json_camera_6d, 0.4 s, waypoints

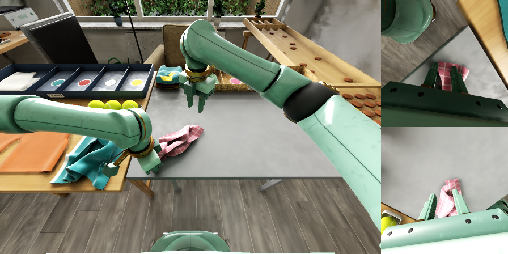R 19 -77 476, 0 62 78, 80 47 -38, 37. L -130 130 435, 0 62 79, -60 -63 50, 29. Base. Head 0 52. Camera 1206, 0 -62 -78
{"right": {"position": [0.019, -0.077, 0.476], "rotation": [0.603, -0.623, 0.497, 0.797, 0.472, -0.375], "gripper": 0.037}, "left": {"position": [-0.130, 0.130, 0.435], "rotation": [-0.802, 0.469, -0.369, -0.597, -0.631, 0.495], "gripper": 0.029}, "base": [0.000, 0.000, 0.000], "head": [-0.002, 0.901]}

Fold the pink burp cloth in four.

{"right": {"position": [0.019, -0.077, 0.476], "rotation": [0.603, -0.623, 0.497, 0.797, 0.472, -0.376], "gripper": 0.037}, "left": {"position": [-0.132, 0.127, 0.438], "rotation": [-0.802, 0.468, -0.371, -0.597, -0.629, 0.498], "gripper": 0.019}, "base": [0.000, 0.000, 0.000], "head": [-0.003, 0.900]}
